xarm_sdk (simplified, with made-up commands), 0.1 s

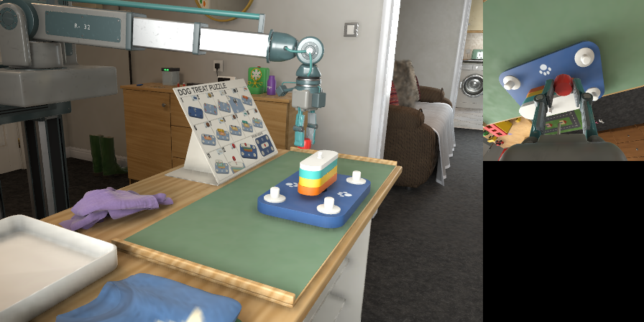R 794 204 147, 0 0 -100, 35 94 0, 33. Camera 1121 -847 389, -42 87 -27, 90 44 1
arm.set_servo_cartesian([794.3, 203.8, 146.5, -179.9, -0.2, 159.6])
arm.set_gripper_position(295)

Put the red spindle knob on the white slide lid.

arm.set_servo_cartesian([836.1, 164.5, 171.9, -179.9, -0.2, 169.6])
arm.set_gripper_position(219)
